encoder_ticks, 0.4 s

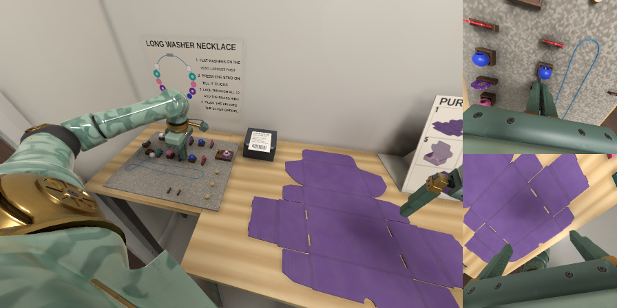R joints 116 39 -94 105 -113 113 -151, 467 -162 175, 0 0 -100, 0 -100 0, 110. L joints 29 76 -20 105 115 -119 -5, 405 485 24, -3 6 -100, -90 -43 0, 4. Torso joints 298. Base. Head 38 42. Camera 148 52 452, 58 46 -67, 62 -79 0
3367,2489,974,3245,766,3337,331,110,2373,2912,1825,3248,3357,689,1994,4,298,0,0,2048,2482,2526

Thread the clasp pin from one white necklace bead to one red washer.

3367,2489,974,3246,766,3337,331,110,2438,2878,1778,3252,3373,622,2057,0,298,0,0,2048,2481,2527
